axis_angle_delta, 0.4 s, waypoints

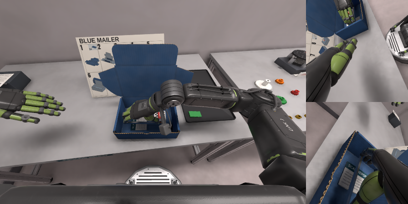R 327 50 873, 10 0 -99, 4 100 0, 96, tips 15 -22 117, 22 119 116, 4 114 120, -12 112 119, -27 108 100. L 271 416 984, -5 13 -99, -34 93 14, 29, tips 55 -104 74, 27 -143 97, 4 -153 102, -17 -145 98, -40 -122 85. Base. Head 0 52. Camera 96 2 1312, 61 0 -79, 0 -100 0

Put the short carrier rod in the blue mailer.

right position: 0.1 -0.1 -2.8; rotation: 0.71 -0.69 0.11 0.2; thumb: 0.0 0.3 0.1; index: -0.1 -1.1 0.4; middle: 0.0 0.0 -0.1; ring: 0.0 0.0 -0.1; little: -0.1 0.2 -0.2
left position: 0.0 0.0 0.0; gripper: 2.8; index: 0.0 0.0 0.0; middle: -0.1 0.1 0.1; ring: 0.0 0.0 0.0
base: 0.0 0.0 0.0
